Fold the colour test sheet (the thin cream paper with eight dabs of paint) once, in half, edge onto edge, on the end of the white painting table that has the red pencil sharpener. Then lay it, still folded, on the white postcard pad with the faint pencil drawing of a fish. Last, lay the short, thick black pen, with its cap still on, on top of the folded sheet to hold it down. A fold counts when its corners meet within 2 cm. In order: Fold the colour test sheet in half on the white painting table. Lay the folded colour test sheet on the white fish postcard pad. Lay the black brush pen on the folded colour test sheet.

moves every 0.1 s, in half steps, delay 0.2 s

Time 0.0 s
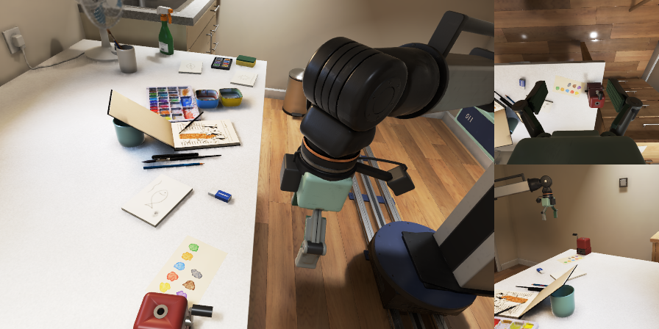C539 R528583316500600500493500400096e549529329

hold
R496504503500502500500
R489508506500504500500
R474520511500508500500
R457534518500514500500
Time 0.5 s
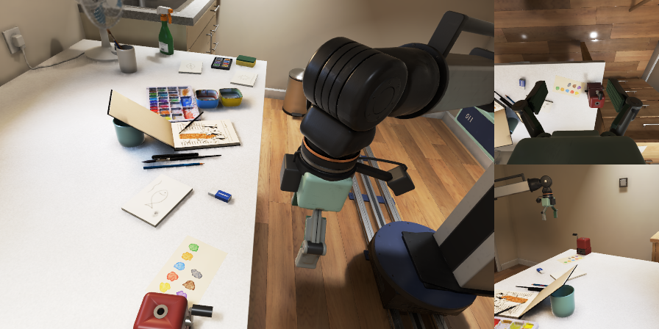C539 R528583316500600500493500400096e549529329

R438550526500520500500
R421564533500526500500
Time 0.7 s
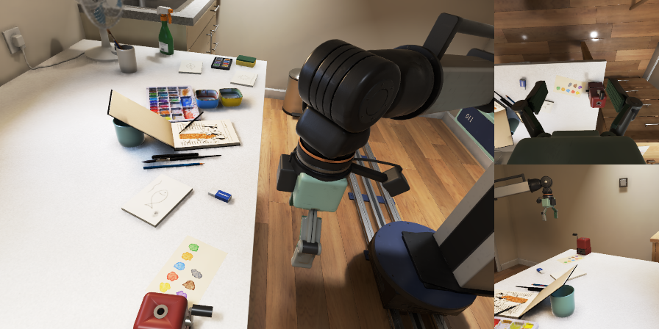C539 R527584317500600500491500400096e548530330

R409574537500530500500
R402580541500532500500
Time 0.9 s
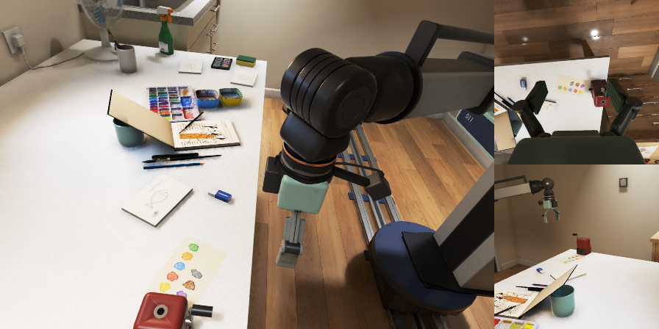C539 R522587318500600500486500401096e543534331

R401584539500530500500
R401586537500528500500
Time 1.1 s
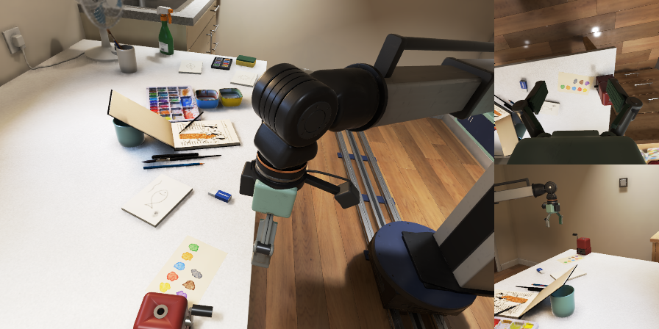C539 R515593322500600500478500403096e536539334

R403590528500520502500
R408592521500514502500
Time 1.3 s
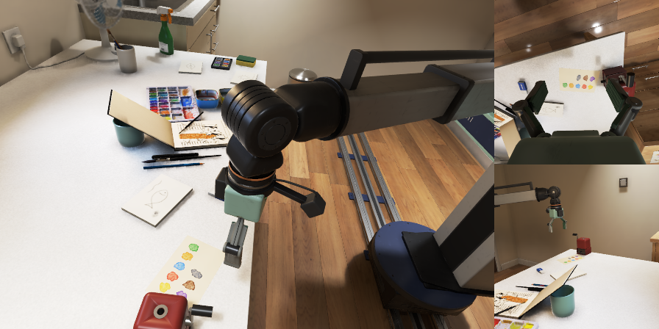C539 R506601325500600500469500405096e528545337

R419588513500508502500
R431576511
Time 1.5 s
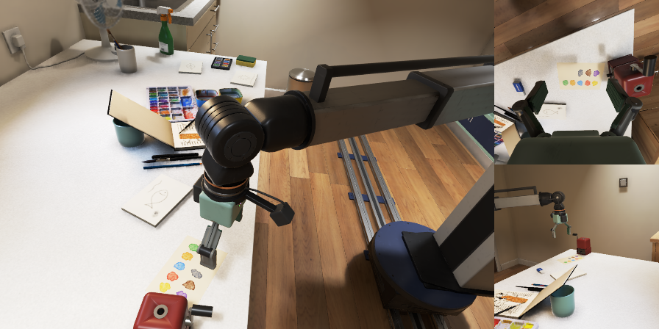C539 R498608328501600500462500408096e520552339

R449558507500502500500
R464540503
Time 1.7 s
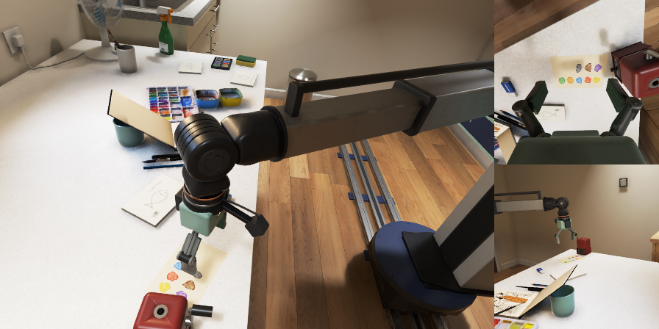C539 R490616329500600500459500409096e513559339

R480524500
R490512500
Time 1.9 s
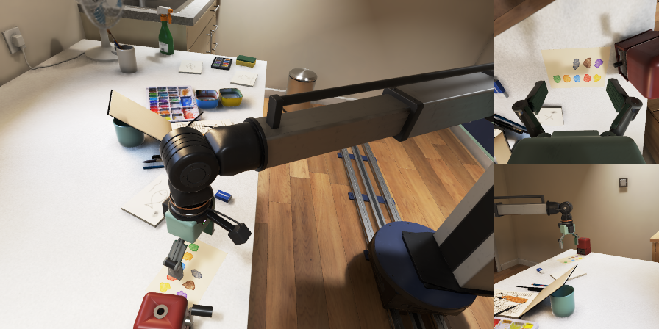C539 R485622330500600500458500409096e508564340

hold
hold
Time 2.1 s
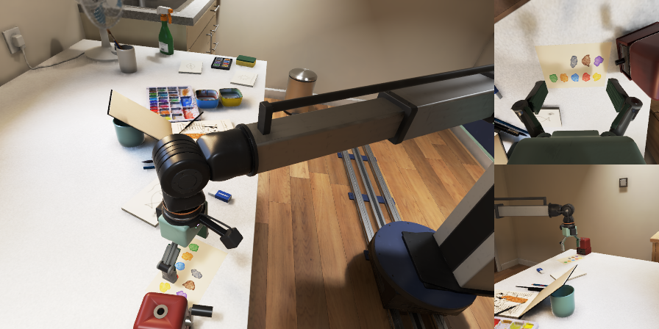C539 R483624330500600500458500409096e506566340

R500502500
R500514502
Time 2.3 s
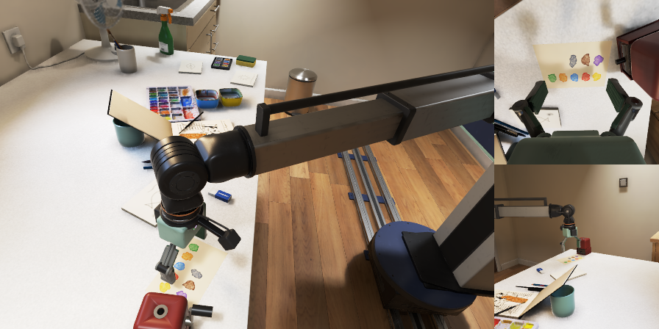C539 R482625330500600500458500409096e505567340

R503528504500500500490
R505550507
R506562509
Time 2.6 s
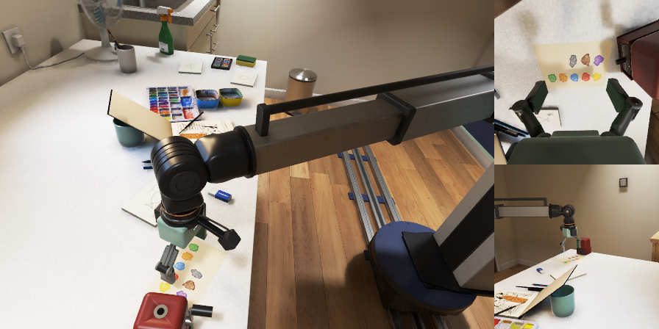C539 R482625330500600500458500409096e505567340

R505562507
R503548506
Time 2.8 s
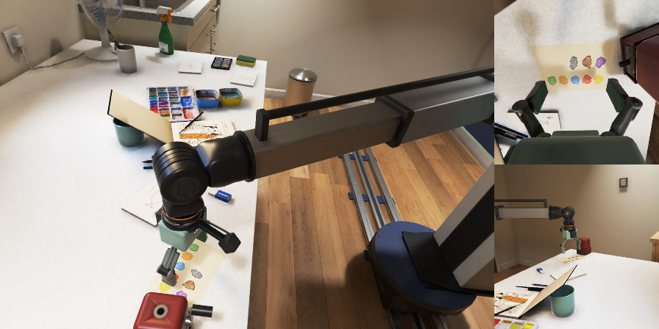C539 R483629330500600500458500409096e505570340

R500530502
R500520502
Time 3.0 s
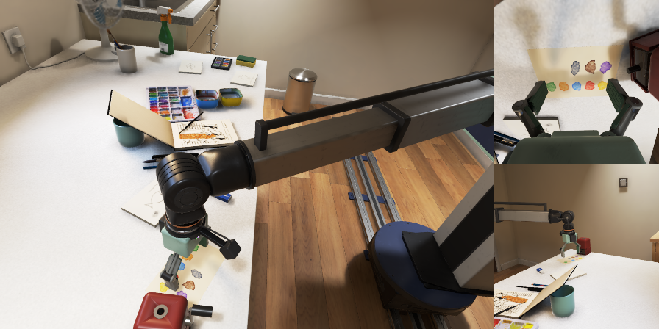C539 R483635331500600500458500409096e506576341

hold
hold
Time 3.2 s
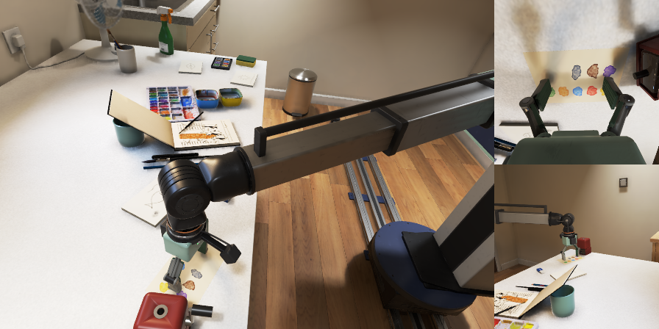C539 R484638331500600500458500409086e506578341

hold
R500502500500500500495
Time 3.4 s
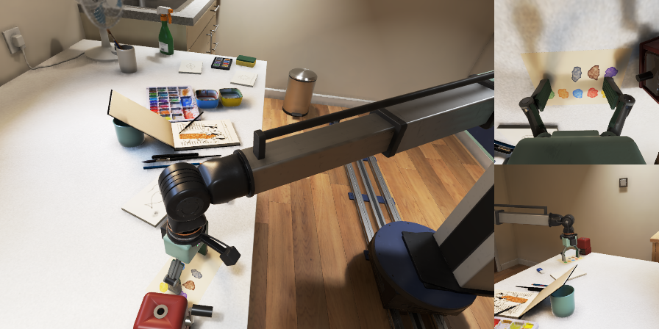C539 R483639331500600500458500409086e506579341

hold
R500500500
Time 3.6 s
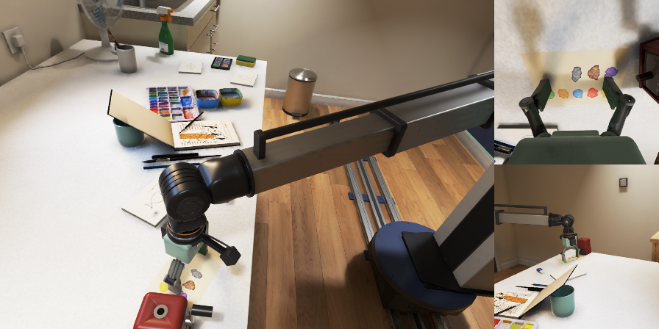C539 R483639331500600500458500409086e506579342

hold
R500504500500500500496
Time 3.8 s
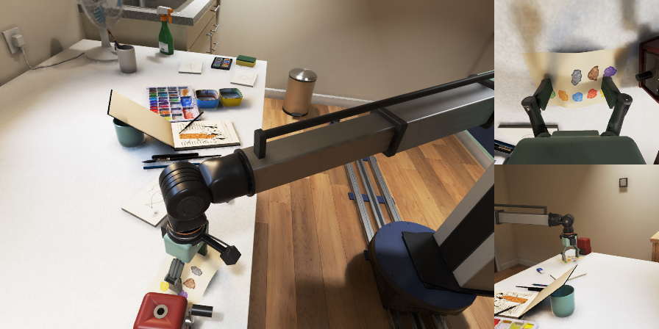C539 R484638332500600500458500409082e506579342

R500502500
R500502500500500500494
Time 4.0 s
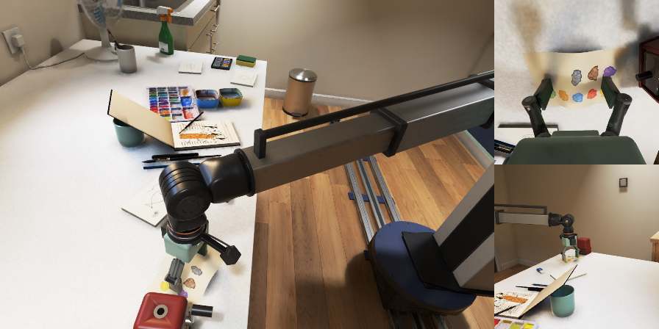C539 R484638332500600500458500409080e506579342

hold
R500504498500500500494
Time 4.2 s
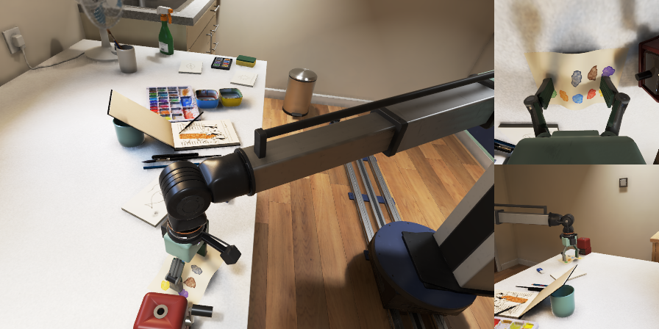C539 R484638332500600500458500409076e506579342

R500502498
R500502498500500500492
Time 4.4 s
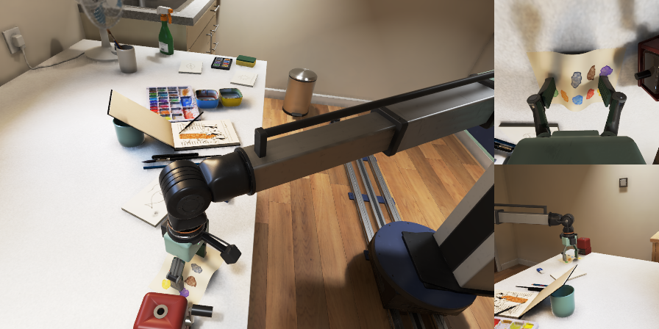C539 R484637332500600500458500409071e506578342

R500500500
R500498500500500500492
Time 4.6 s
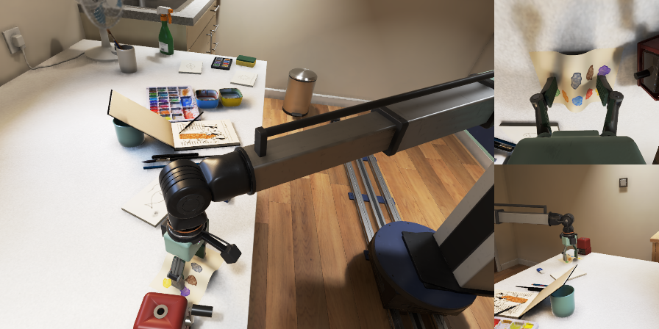C539 R484637332500600500458500409065e506578342

R500494500
R500492500500500500492
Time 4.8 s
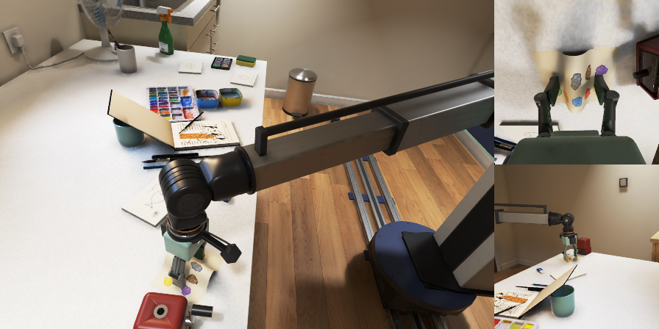C539 R484637332500600500458500409057e506578341

R500486500
R500484500500500500492
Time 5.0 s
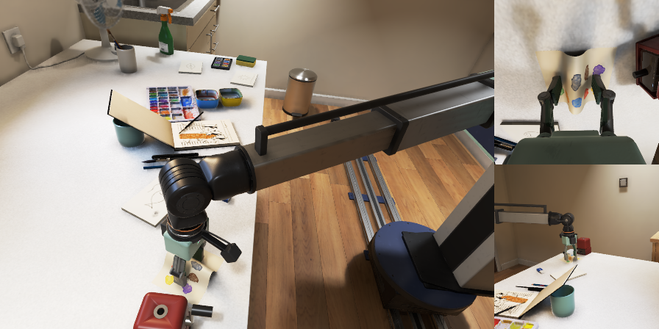C539 R484636331500600500458500409049e506577342

R498484500
R500484500500500500492
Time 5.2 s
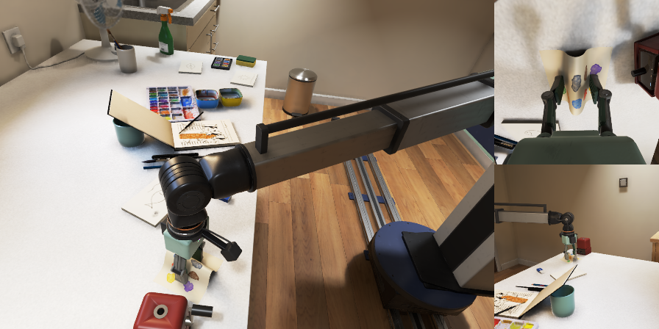C539 R484635332500600500458500409041e507576342

R500484500
R500484500500500500492
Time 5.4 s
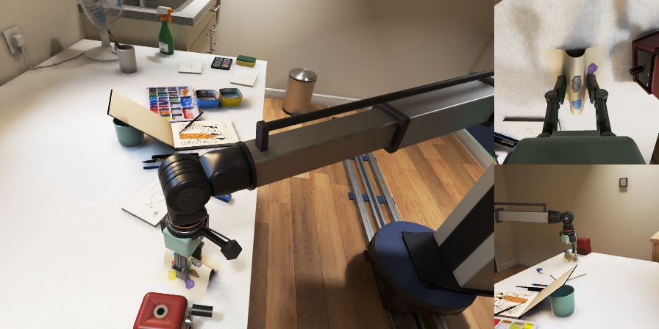C539 R484634332500600500458500409033e506575342

R500484500
R500486500500500500493
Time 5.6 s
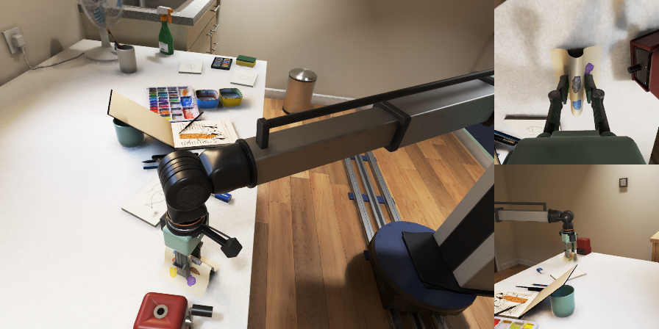C539 R484632332500600500458500409024e506574342

R500486500
R500488500500500500495
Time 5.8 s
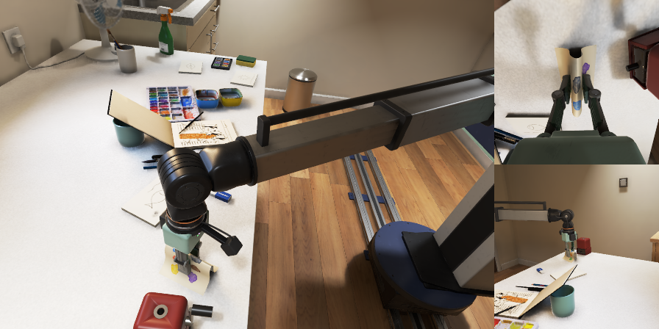C539 R483631332500600500458500409016e506573342

R500490500
R500494500500500500495
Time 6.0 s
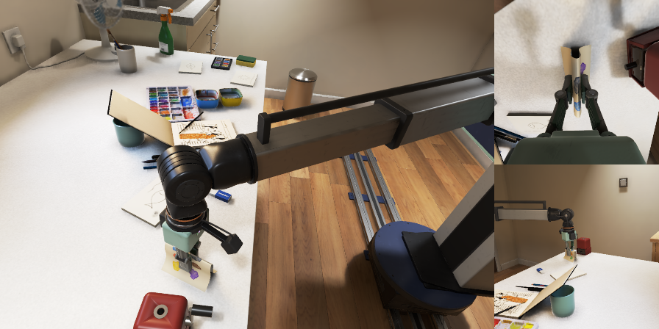C539 R483630332500600500458500409009e506572342

R500496500
R500496500
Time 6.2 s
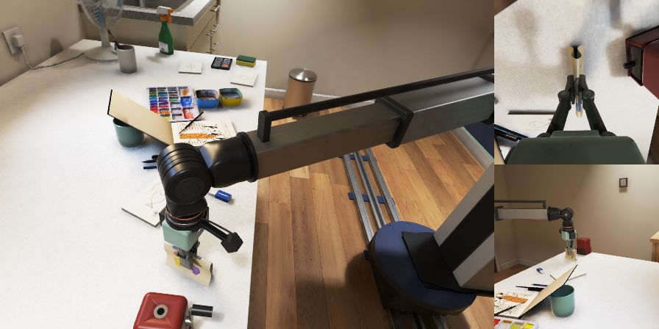C539 R484629332500600500458500409002e506571342

hold
hold
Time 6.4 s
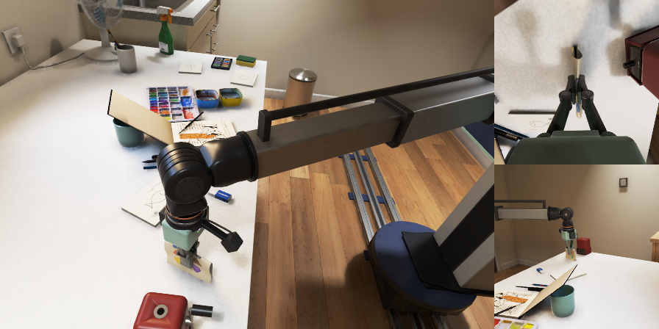C539 R484629332500600500458500409002e506570342

hold
R500500500500500500540
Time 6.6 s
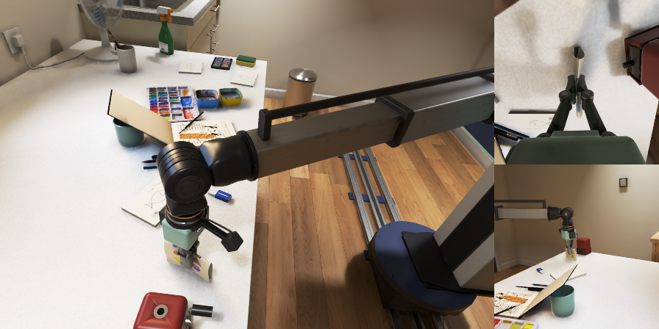C539 R484628332500600500458500409002e507570342

R500500500500500500540
R500500500500500500540
R500500500500500500540
R500500500500500500540
R500500500500500500540
R500500500500500500540
R500500500500500500531
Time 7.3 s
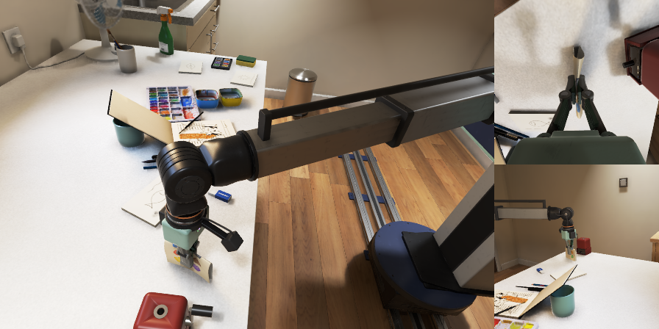C539 R484628332500600500458500409002e507570342

hold
hold
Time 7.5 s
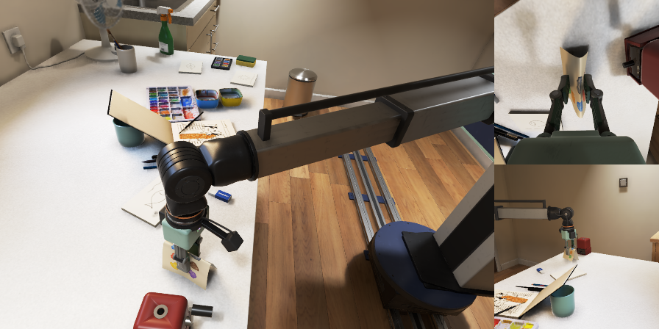C539 R484628332500600500458500409037e507570342

hold
R508492497
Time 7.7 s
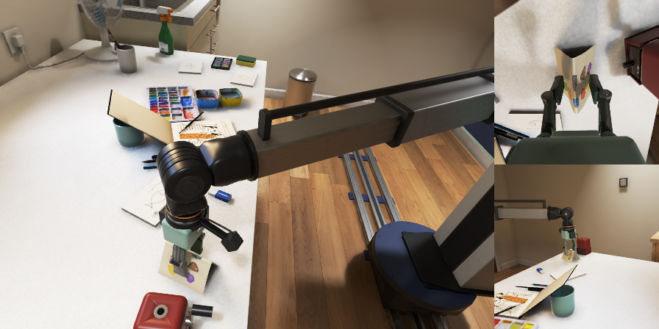C539 R484628332500600500458500409044e507570342

R515484493500500500492
R524480487
R530482486500500500476
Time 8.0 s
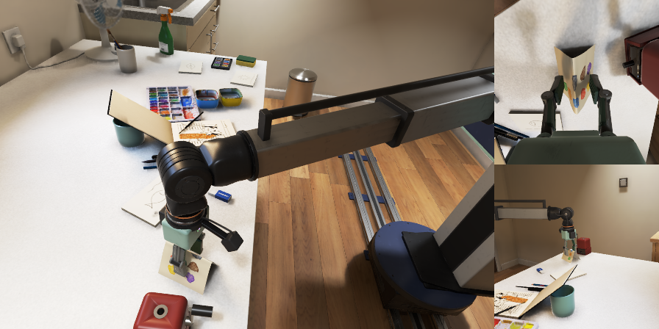C539 R484628332500600500458500409044e507570342

R524488487
R517490491500500500479
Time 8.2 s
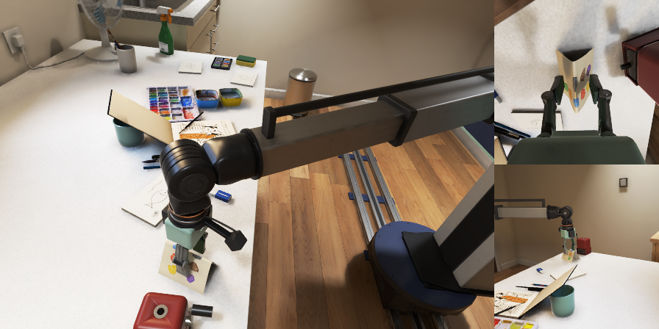C539 R486626331500600500458500409040e508568341

R508492497
R502492500
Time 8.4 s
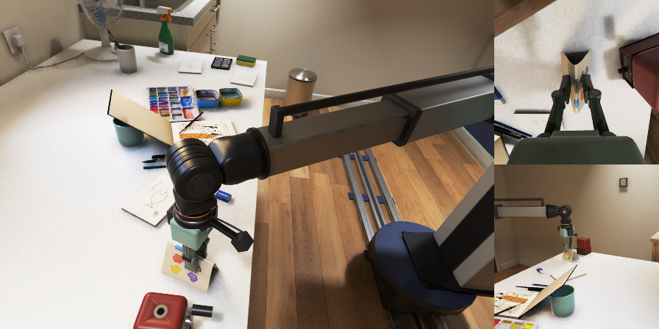C539 R488625329500600500458500409020e511567340

R500494500
R500496500
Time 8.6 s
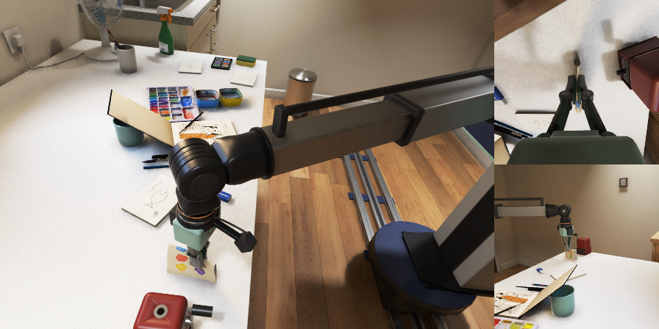C539 R489624329500600500458500409002e512567339

R500498500
R500500500498500500500
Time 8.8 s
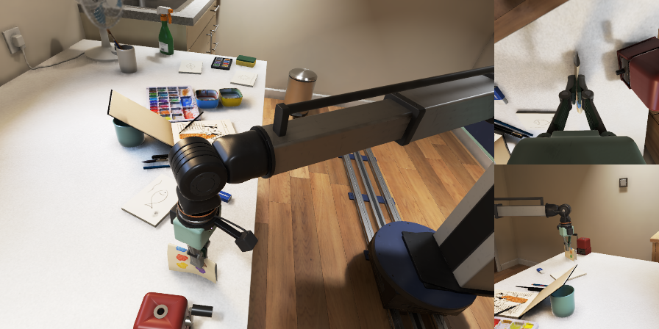C539 R489624329500600500458500409002e512566339

R503500506491500504500
R504502511481500508500
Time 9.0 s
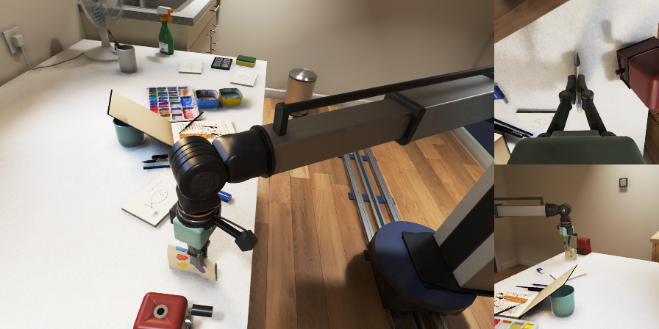C539 R489624329500600500458500409002e512566339

R507502517470500514500
R510504521462500517500
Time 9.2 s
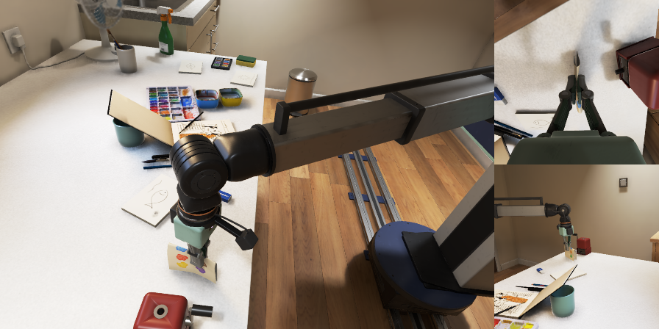C539 R489624329499600497458497409002e512566340

R510506523459500520500
R511506524457500520500
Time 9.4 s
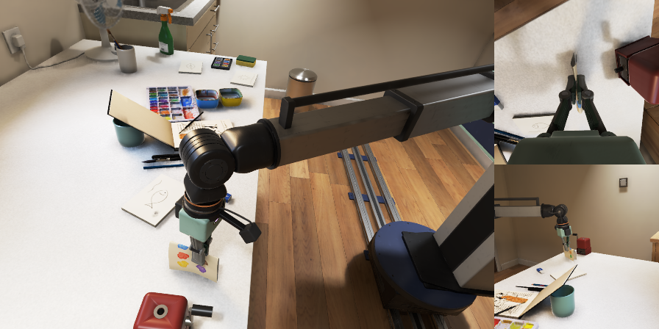C539 R490624331495599489459488410002e514566345

R510508523457500520500
R510508523457500520500
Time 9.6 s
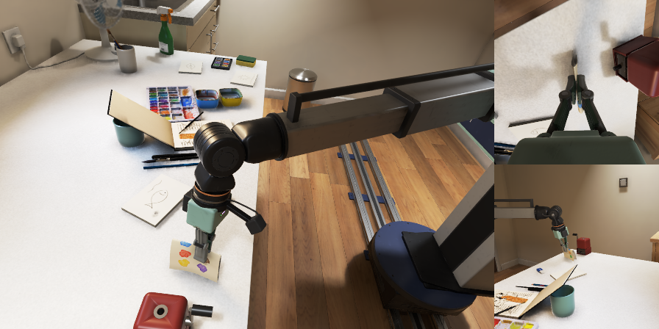C539 R491624333489597477460474412002e519568353

R510512521457500520500
R510512521457500520500
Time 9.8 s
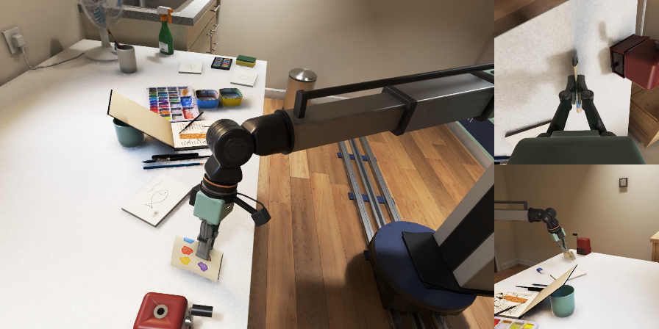C539 R491625335484592465462461416002e523570361

R510514519457500518500
R510516519457500518500
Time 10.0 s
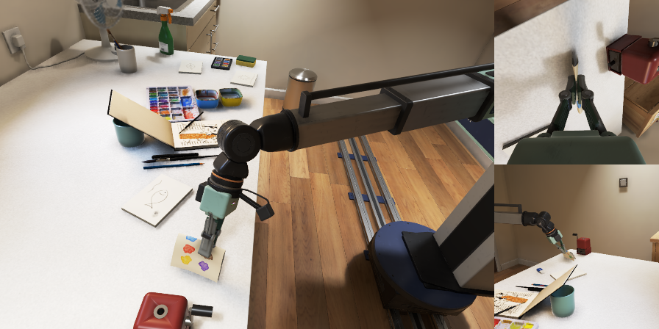C539 R492626336479586454464449422002e527574369

R508518519455500521500
R507518517457500520500
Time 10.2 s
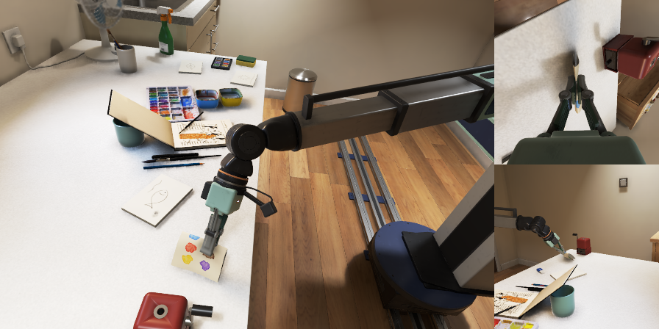C539 R493627338474578443467438429002e531579376

R505516515461500519500
R504514511468500514518
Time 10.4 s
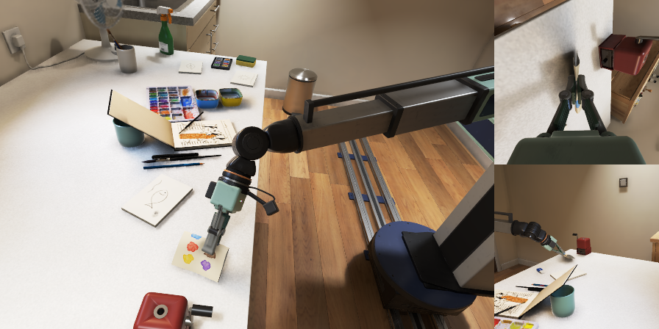C539 R494629339470569434472427438002e534584382

R502508510479502510500
hold
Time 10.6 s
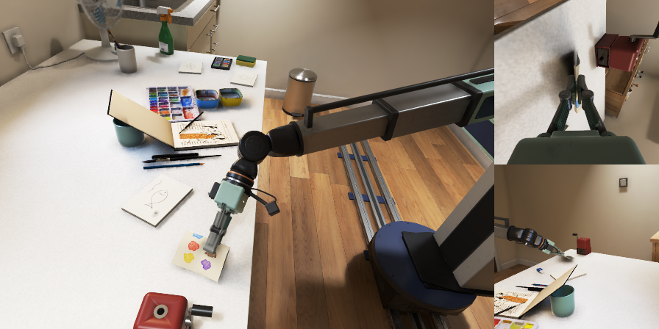C539 R494630340466559426476419446002e537591387

hold
R502500502
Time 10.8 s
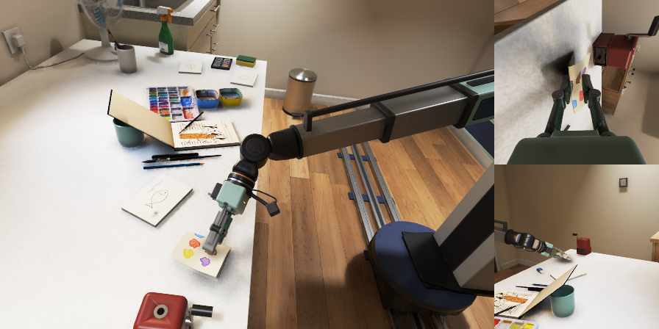C539 R494631341464553423478415452020e538595391

R506500509
R512498520
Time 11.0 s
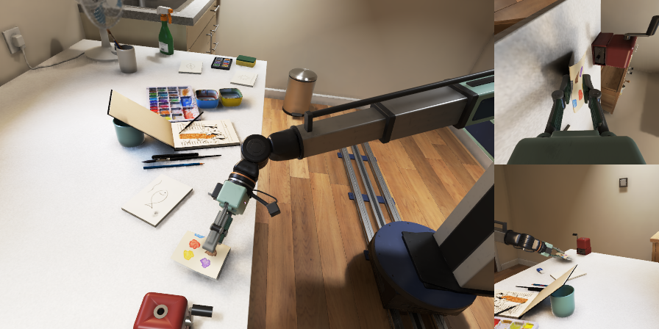C539 R494631342464553423478415452020e539596391

R519494537
R523490549502498498500
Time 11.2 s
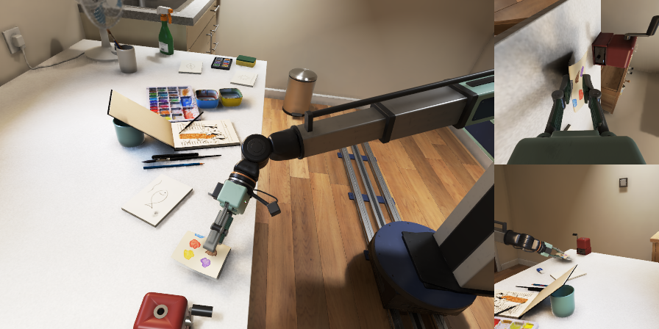C539 R495631342464553423478415452020e539596391

R521488549509498494500
R517484539519500490500
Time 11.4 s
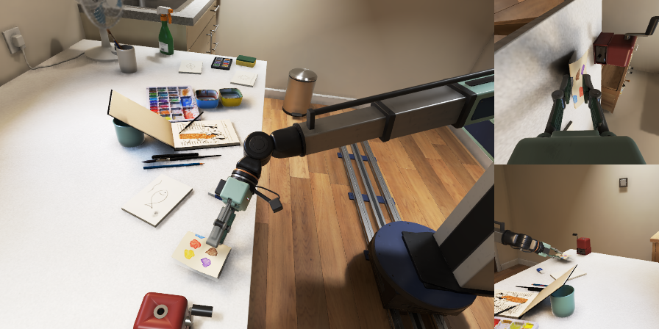C539 R497630345464553423478415452020e540595394

R511482524530500486500
R506480513538500483500
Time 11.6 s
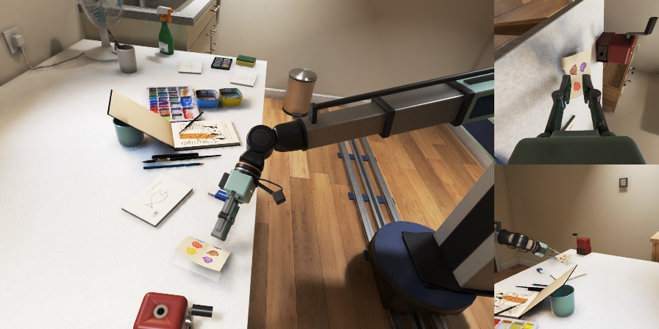C539 R498629350465555424477417450020e542594397

R502486502541500482500
R499490496543500480494
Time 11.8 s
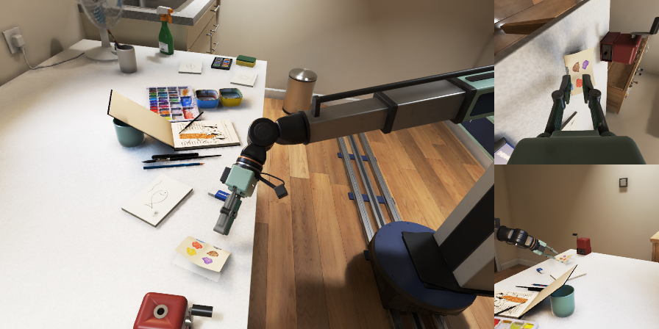C539 R499628352468563429474422443020e542589398

R499496492545500479500
R498498490545500479500
